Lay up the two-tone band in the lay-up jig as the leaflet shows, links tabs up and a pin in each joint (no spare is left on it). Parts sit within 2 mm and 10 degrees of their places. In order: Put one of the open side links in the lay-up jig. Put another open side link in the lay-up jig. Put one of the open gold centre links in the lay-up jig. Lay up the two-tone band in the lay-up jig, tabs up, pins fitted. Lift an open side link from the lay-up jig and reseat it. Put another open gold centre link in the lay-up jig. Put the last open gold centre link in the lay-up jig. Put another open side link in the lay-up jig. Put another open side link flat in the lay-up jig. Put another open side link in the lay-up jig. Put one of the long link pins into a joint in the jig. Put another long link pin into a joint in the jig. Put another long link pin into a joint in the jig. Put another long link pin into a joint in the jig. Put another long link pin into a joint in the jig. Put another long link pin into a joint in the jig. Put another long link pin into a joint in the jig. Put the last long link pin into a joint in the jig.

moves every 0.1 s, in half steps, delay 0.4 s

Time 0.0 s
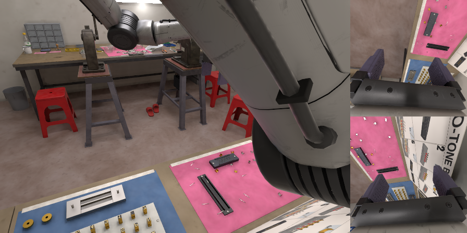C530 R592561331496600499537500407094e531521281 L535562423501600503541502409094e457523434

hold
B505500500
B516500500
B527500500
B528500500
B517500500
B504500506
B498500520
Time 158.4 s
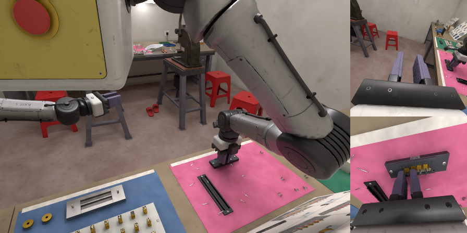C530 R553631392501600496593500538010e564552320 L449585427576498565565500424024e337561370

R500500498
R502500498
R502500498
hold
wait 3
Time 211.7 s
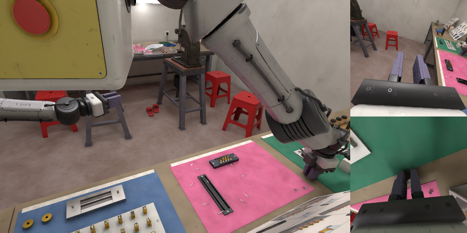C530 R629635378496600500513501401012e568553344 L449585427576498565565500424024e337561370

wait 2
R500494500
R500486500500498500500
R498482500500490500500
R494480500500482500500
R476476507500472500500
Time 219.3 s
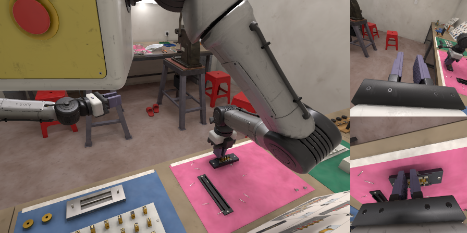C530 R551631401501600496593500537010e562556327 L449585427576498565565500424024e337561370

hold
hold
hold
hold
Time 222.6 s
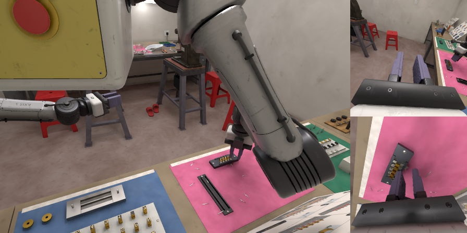C530 R563625391497600497588501452018e552560316 L449585427576498565565500424024e337561370

R523500487500538498500
R523500485500536500500
R523500485500538500500
R523498487500538500500
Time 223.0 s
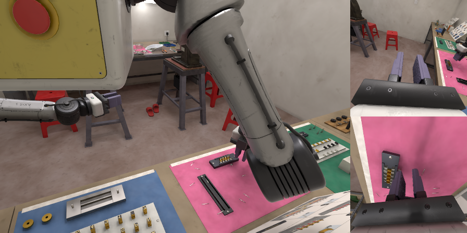C530 R567625388497600497571501429018e549562314 L449585427576498565565500424024e337561370

R523500487500538500500
R525500487500536500500
R525500487500538498500
R523500487500538498500
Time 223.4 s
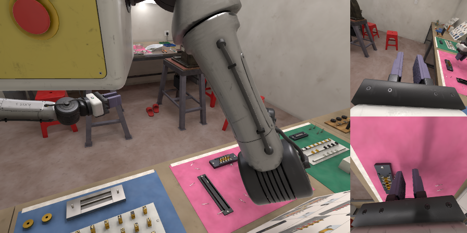C530 R572624386496600498548500412018e545564313 L449585427576498565565500424024e337561370

R521502487500538500500
R523502487500536500500
R523500487500536500500
R523500487500538500500
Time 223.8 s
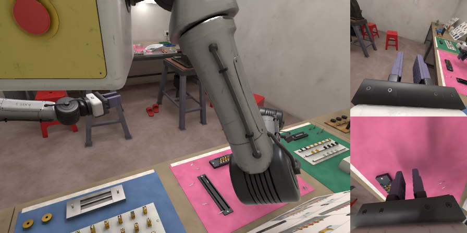C530 R576624383496600500522500402018e541566314 L449585427576498565565500424024e337561370

R523500487500538500500
R523502487500538500500
R523502487500538500500
R523502487500538500500
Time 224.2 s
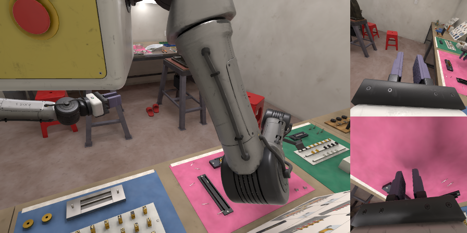C530 R581625381496600501494501400018e538568315 L449585427576498565565500424024e337561370

R523500487500536500500
R523502487498536500500
R523502485498538498500
R521502487500538498500
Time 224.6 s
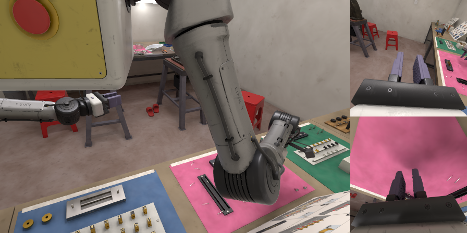C530 R585625379496600502466501406018e536570318 L449585427576498565565500424024e337561370

R521502487500538500500
R523502487500538500500
R525502487500538500500
R523502487500536500500
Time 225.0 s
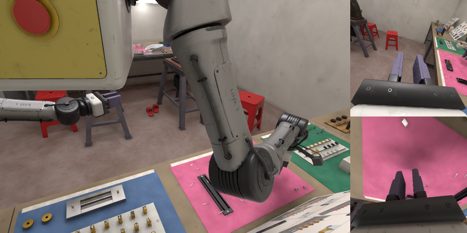C530 R590625377497600502441500419018e534572321 L449585427576498565565500424024e337561370

R523504487500538500500
R523504487500538498500
R523504485498538498500
R523504487500536500500
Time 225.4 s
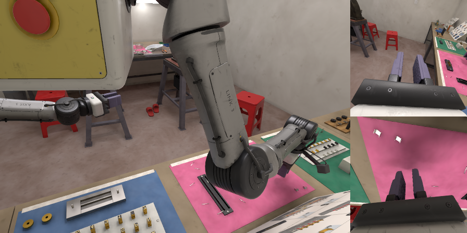C530 R595626375497600503421500439018e533573324 L449585427576498565565500424024e337561370

R523504487500536500500
R523506487500538500500
R521508487500538500500
R518510491500538500500
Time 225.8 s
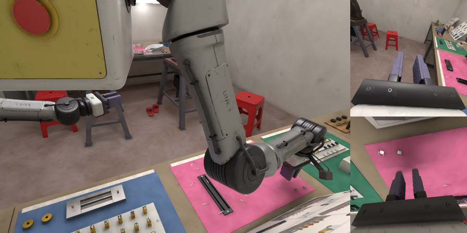C530 R601627373499600504407500463018e533574328 L448585427576498565565500424024e337561370

R512512493500536500500
R506512496498524498500
R502510498498512498500
R500510500500504500500
